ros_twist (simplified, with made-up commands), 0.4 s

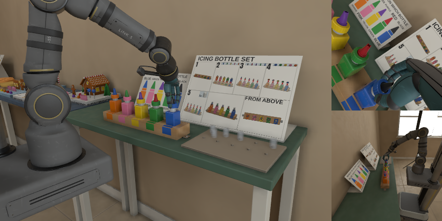R 452 -46 116, -1 -1 -100, 91 42 -1, 26, tips 12 20 104, 20 58 105, 5 58 105. Base. Camera -98 -661 329, 62 74 -28, 76 -65 -4

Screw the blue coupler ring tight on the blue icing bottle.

twist: {linear: {x: 0.000, y: 0.000, z: 0.000}, angular: {x: -0.01, y: 0.00, z: -1.11}}
gripper: {position: 0.011}
thumb: {thumb_x: 0.000, thumb_y: 0.000, thumb_z: 0.000}
index: {index_x: 0.000, index_y: 0.000, index_z: 0.000}
middle: {middle_x: 0.000, middle_y: 0.000, middle_z: 0.000}
cmd_vel: {linear: {x: 0.000, y: 0.000}, angular: {z: 0.000}}
